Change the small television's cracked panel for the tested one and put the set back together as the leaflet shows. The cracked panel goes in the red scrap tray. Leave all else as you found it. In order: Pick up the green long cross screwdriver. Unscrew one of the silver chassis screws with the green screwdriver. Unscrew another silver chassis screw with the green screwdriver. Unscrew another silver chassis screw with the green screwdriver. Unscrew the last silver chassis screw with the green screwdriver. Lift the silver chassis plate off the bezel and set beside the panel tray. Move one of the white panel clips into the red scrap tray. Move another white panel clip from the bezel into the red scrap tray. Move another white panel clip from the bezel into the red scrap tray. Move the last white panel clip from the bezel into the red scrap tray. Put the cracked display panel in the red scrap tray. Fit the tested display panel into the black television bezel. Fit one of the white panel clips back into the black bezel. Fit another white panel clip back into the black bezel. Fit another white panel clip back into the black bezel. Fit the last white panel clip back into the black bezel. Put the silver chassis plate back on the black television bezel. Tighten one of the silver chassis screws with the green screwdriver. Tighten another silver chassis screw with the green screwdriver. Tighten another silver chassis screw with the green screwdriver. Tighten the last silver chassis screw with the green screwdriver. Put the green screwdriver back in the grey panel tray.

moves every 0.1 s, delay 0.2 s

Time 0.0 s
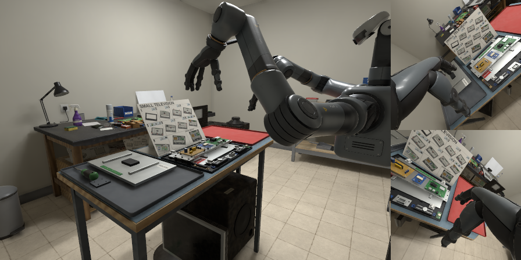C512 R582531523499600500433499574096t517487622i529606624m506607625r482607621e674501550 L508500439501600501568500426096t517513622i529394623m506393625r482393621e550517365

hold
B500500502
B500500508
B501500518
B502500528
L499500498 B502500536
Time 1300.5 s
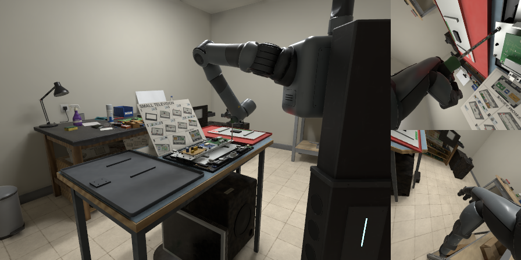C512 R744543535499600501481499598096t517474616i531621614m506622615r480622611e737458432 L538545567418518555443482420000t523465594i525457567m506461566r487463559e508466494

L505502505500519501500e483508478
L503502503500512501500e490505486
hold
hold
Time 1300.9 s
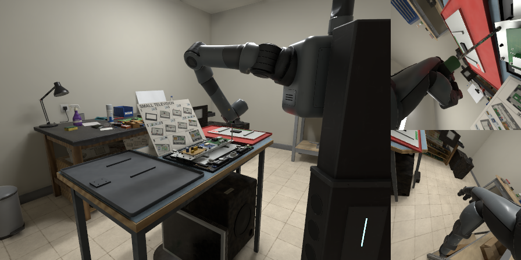C512 R744543535499600501481499598096t517474616i531621614m506622615r480622611e737458432 L541545570436518575423482439000t523465594i525456567m506461565r487463559e500469484

hold
L502501501501506500500e495503494
L504501503501512500500e492504489
L505501503501516500500e493501488
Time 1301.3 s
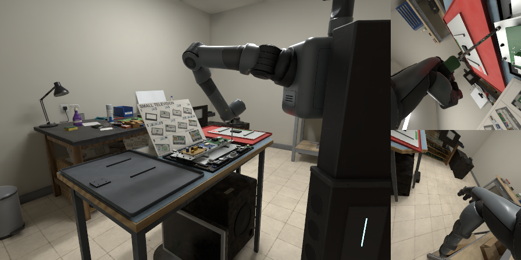C512 R744543535499600501481499598096t517474616i531621614m506622615r480622611e737459432 L541545571439518577421482442000t523465594i525456567m506461565r487463559e499469483

L506501503500518500500
L507501502500519501500
L508501501500519500500
L508501501500519500500
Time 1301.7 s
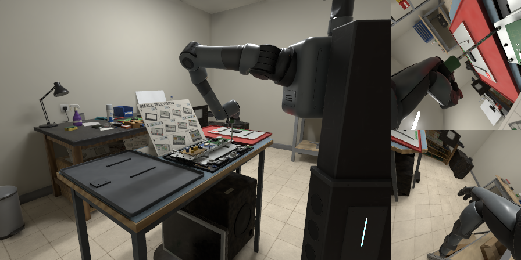C512 R744543535499600501481499598096t517474616i531621614m506622615r480622611e737459432 L544545573458518589410483460000t523465594i525456567m506461565r487463559e496470478

L508501500500519500500
L509501500500519500500
L509502500499519500500e507489509
L509502500499519500500
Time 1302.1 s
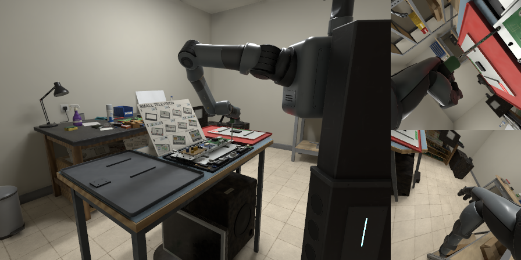C512 R744543535499600501481499598096t517474616i531621614m506622615r480622611e737459432 L549545573484517597402482487000t523465594i525456567m506461565r487463559e495468475

L508502499500519500500
L508502498500519500500e507496511
L508503497499519501500e507498512
L508502496500519500500e510497514
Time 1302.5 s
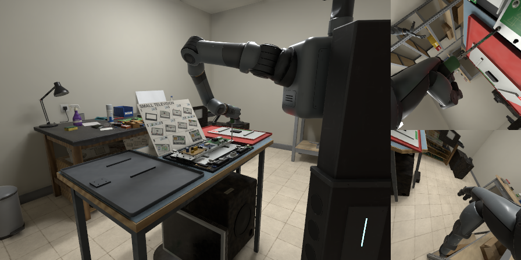C512 R744543535499600501481499598096t517474616i531621614m506622615r480622611e737459432 L554545574512517598403482515000t523465594i525456567m506461565r487463559e498464480

L509502496500519500500e511498516
L509502496500519500500
L508501495500519499500
L507501493500519499500
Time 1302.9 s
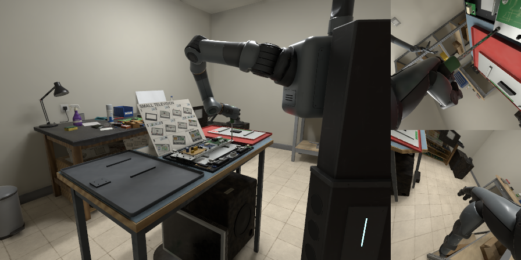C512 R744543535499600501481499598096t517474616i531621614m506622615r480622611e737458432 L559545572539518590411481542000t523465594i525456567m506461565r487463559e502463485

L507501493501519499500
L506501492500519500500
L505502492500518500500
L505502493500516499500e516506516
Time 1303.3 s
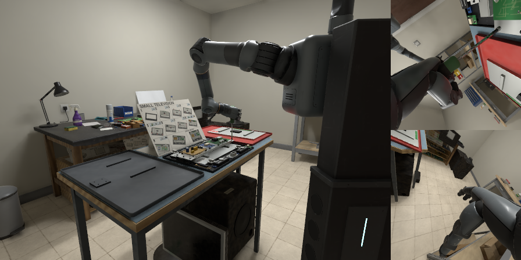C512 R744543535499600501481499598096t517474616i531621614m506622615r480622611e737458432 L563545570563518576426481565000t523465594i525456567m506461565r487463559e507464492

L503502494500514499500e514506514
L502502497500508499500
hold
hold
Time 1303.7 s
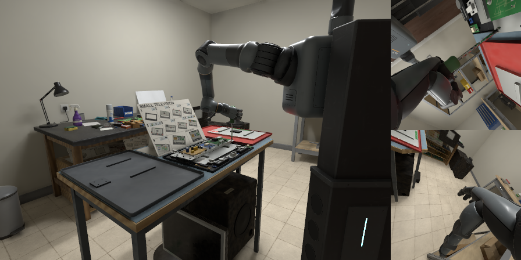C512 R744543535499600501481499598096t517474616i531621614m506622615r480622611e737458432 L566545566579518558445481581000t523465594i525456567m506461565r487463559e513466498

L499501498
hold
hold
L501500500500499500500
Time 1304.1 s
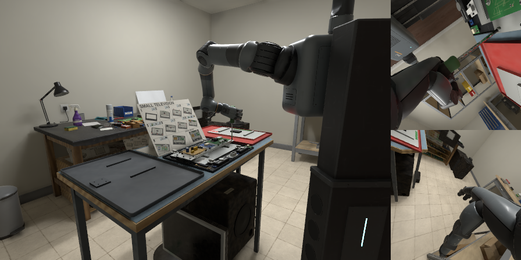C512 R744543535499600501481499598096t517474616i531621614m506622615r480622611e737458432 L566545566580518557446481582000t523465594i525456567m506461565r487463559e513466499

L501498501499498501500
L501495502
L500493502500497500500
L498494503500491500500
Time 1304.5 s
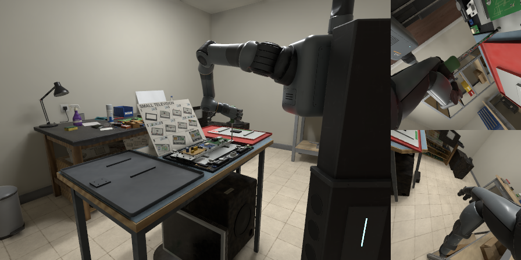C512 R744543535499600501481499598096t517474616i531621614m506622615r480622611e737458432 L567545566579520558445481582000t523465594i525456567m506461565r487463559e513465499

L496496505500485500500
L495498506500482500500
L495499506500481500500
L494500505500481500500m500498499r500500499
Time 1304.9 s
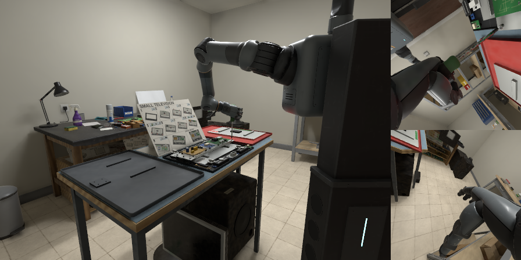C512 R744543536499600501481499598096t517474616i531621614m506622615r480622611e737458432 L565543568571520567435482574000t523465594i525456567m506461565r487462560e511462495

L493499505500482500500m500497499
L493499505500482500500m500496499
L493500505500482500500m500497497
L492501503499482500500m500498496r500500498
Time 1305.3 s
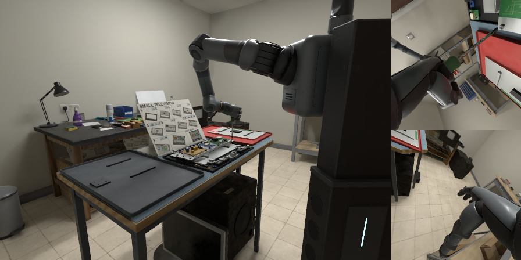C512 R744543536499600501481499598096t517474616i531621614m506622615r480622611e737458432 L562543572549519585417482553000t523465594i525456567m506460566r487463560e505460489

L491500502499481500500m500499494r500499498e485508480
L491499502500482500500e485511479
L491499501500482500500
L492499501500482500500m500501498r500500499
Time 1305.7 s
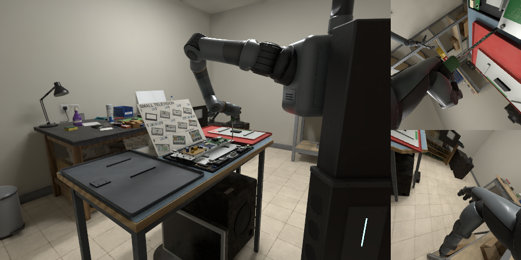C512 R744543536499600501481499598096t517474616i531621614m506622615r480622611e737458432 L557543574524520595406482527000t523465594i525456567m506459566r487463560e500462482

L493500500500482500500m500501496
L493500500500482500500m500501495r500499499
L491499500501482500500m500500494
L491498499501482500500m500500493r500498499
